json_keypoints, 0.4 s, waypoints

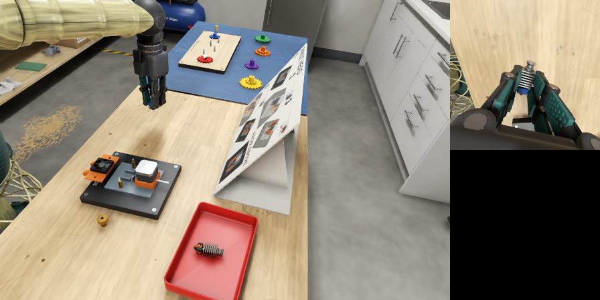R 557 362 100, 0 0 -100, 99 -16 0, 21. Camera 1025 -255 573, -27 71 -65, 91 41 8
{"arm": {"points": [556.7, 362.0, 220.3, 536.6, 365.4, 100.3, 576.8, 358.9, 100.3]}}

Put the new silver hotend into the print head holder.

{"arm": {"points": [573.8, 303.7, 237.0, 559.3, 311.1, 117.0, 586.7, 295.3, 116.9]}}
